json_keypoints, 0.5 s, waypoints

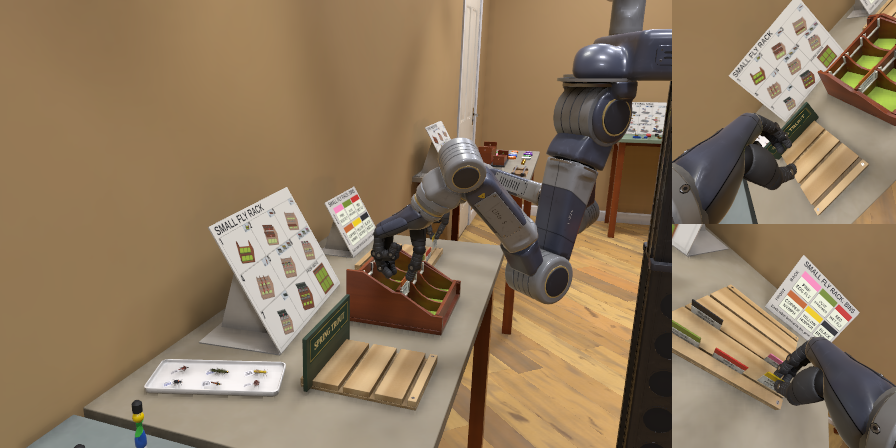R 479 -361 72, 7 0 -100, 100 2 7, 0, tips 15 40 124, 23 52 126, 5 52 125, -10 40 61, -21 40 55. L 376 393 220, 0 0 -100, -97 24 0, 24, tips 15 -27 124, 23 -66 126, 7 -66 125, -10 -40 66, -22 -39 59. Base. Camera 112 1344 576, 37 -89 -26, -93 -38 0
{"right": {"points": [470.8, -360.2, 191.6, 469.0, -360.8, 71.2, 489.0, -360.5, 72.6], "thumb": [15.0, 39.6, 124.1], "index": [23.2, 51.8, 125.9], "middle": [5.4, 52.1, 125.0], "ring": [-9.7, 40.0, 60.9], "little": [-20.8, 39.9, 55.0]}, "left": {"points": [375.9, 392.8, 339.6, 355.0, 398.0, 219.5, 397.4, 387.5, 219.6], "thumb": [14.9, -27.3, 124.4], "index": [23.5, -66.1, 125.6], "middle": [6.6, -66.0, 125.5], "ring": [-9.6, -40.1, 66.0], "little": [-21.7, -39.3, 59.3]}, "base": [0.0, 0.0, 0.000]}

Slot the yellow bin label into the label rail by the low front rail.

{"right": {"points": [460.6, -286.3, 249.4, 460.1, -285.8, 129.0, 480.0, -285.5, 130.5], "thumb": [17.3, 56.6, 117.7], "index": [21.2, 43.2, 122.7], "middle": [5.1, 44.8, 121.5], "ring": [-9.7, 41.0, 57.9], "little": [-21.1, 40.7, 51.9]}, "left": {"points": [375.8, 392.5, 339.7, 354.7, 397.7, 219.7, 397.5, 387.1, 219.8], "thumb": [14.8, -26.7, 124.4], "index": [22.8, -66.7, 125.6], "ring": [-9.6, -40.0, 65.5], "little": [-21.6, -39.3, 59.4]}, "base": [-0.4, -0.1, 0.000]}
